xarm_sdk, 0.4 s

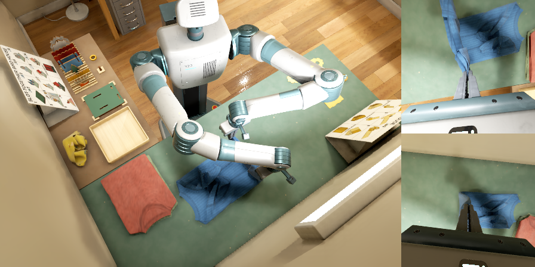R 651 129 262, 0 0 -100, 21 -98 0, 4. L 432 56 263, 0 0 -100, 21 -98 0, 4. Base. Camera 805 -228 1452, -33 12 -94, 31 95 1
right.set_servo_cartesian([650.9, 129.1, 262.3, 179.8, 0.0, 12.3])
right.set_gripper_position(24)
left.set_servo_cartesian([432.1, 55.8, 263.1, -179.8, -0.1, 12.4])
left.set_gripper_position(29)
base.move(0.0, 0.0, 0.0)

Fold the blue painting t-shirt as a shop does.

right.set_servo_cartesian([665.8, 83.4, 223.9, 179.8, 0.1, 12.3])
right.set_gripper_position(14)
left.set_servo_cartesian([448.9, 9.6, 225.4, -179.9, -0.1, 12.4])
left.set_gripper_position(11)
